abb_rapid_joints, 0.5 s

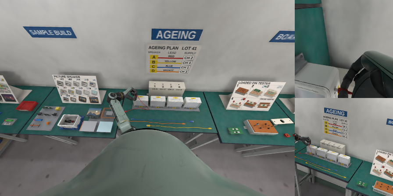R joints -30 23 74 -62 -83 15, 662 84 912, -3 -81 -59, 100 -6 3, 0, tips 24 42 128, 26 63 131, 9 54 75, -13 51 67. Torso joints 706. Base. Camera 103 -1 1676, 58 -1 -82, -2 -100 0
MoveAbsJ [-29.7,22.7,73.5,-62.0,-83.4,15.0], vmax, fine, tool0;
g_MoveTo 0.0;
Set_thumb [23.8,41.9,128.4];
Set_index [25.9,63.4,131.4];
Set_middle [8.7,54.0,75.1];
Set_ring [-13.4,51.4,67.3];
Set_torso [705.9];
Set_base [0.0,0.0,0.0];

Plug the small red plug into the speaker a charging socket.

MoveAbsJ [-29.7,22.8,72.8,-62.0,-83.1,15.5], vmax, fine, tool0;
g_MoveTo 0.3;
Set_thumb [25.1,53.0,123.9];
Set_index [27.3,52.0,124.9];
Set_middle [8.7,54.0,75.0];
